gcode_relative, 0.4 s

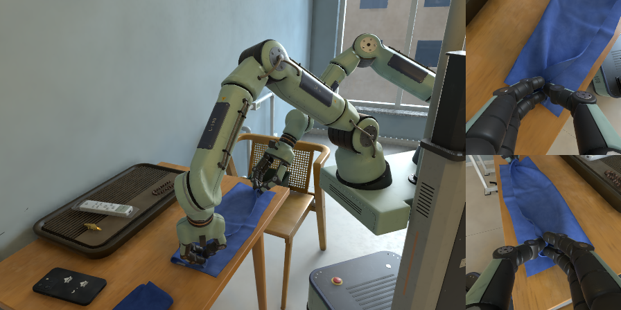R 201 477 786, -28 65 -70, 92 39 0, 0, tips 0 -7 177, 15 8 178, -15 10 179. L -72 753 787, 40 -5 -91, -13 -99 0, 0, tips 0 10 177, 15 -7 178, -15 -7 178. Camera -782 873 1384, 87 -26 -41, -30 -95 -4

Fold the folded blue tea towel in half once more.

T1 G91 G1 X0.0 Y0.0 Z0.0 A-1.4 B-2.7 C3.3 S0.2
T2 G91 G1 X-0.3 Y-0.4 Z0.7 A2.1 B-0.2 C-4.0 S0.0
